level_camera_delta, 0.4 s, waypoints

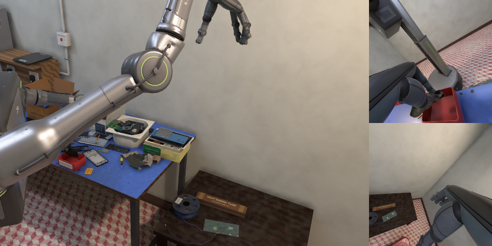R 126 236 982, 0 100 0, 95 0 32, 114, tips 18 -13 147, 25 124 148, 5 125 149, -15 125 145, -33 123 122. L -545 948 1389, -1 98 -18, 13 18 98, 0, tips 13 -47 148, 20 -62 150, 8 -54 75, -12 -51 66, -26 -49 60. Camera 1054, 3 48 88, 100 -7 0

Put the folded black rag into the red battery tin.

R500500500500500500500 L486505505500500501500t509468486i506533483m500500500r500500500l500500500
